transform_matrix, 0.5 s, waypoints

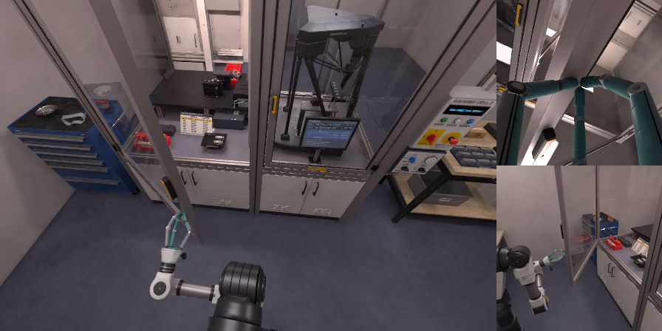R 364 -479 433, 4 -96 28, 100 6 8, 4, tips 0 -8 199, 7 4 200, -7 5 199. Base. Head -80 49. Camera -12 -82 1293, 11 -65 -75, -99 -17 0
matrix: 0.092 0.995 0.037 0.364 -0.271 0.061 -0.961 -0.479 -0.958 0.079 0.275 0.433; gripper: 0.004; thumb: 0.000 -0.008 0.199; index: 0.007 0.004 0.200; middle: -0.007 0.005 0.199
base: 0.000 0.000 0.000
head: -1.399 0.852

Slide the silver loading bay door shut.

matrix: 0.086 0.996 0.006 0.280 -0.196 0.023 -0.980 -0.628 -0.977 0.083 0.198 0.434; gripper: 0.005; thumb: 0.000 -0.010 0.200; index: 0.007 0.004 0.199; middle: -0.007 0.004 0.199
head: -1.397 0.852
